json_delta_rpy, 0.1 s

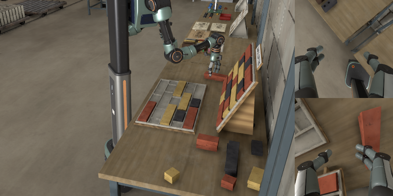R 461 -277 947, -1 0 -100, 87 48 -1, 59, tips 0 -39 145, 12 37 146, -12 38 146. L 399 290 1010, 40 14 -91, 16 -98 -8, 102, tips 0 60 146, 12 -59 147, -12 -59 147. Base. Camera -701 -1860 1791, 35 81 -48, 92 -39 0

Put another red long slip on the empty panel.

{"right": {"position": {"x": 17.4, "y": 8.3, "z": -0.6}, "rotation": {"roll": 0.0, "pitch": 0.1, "yaw": 2.6}}}
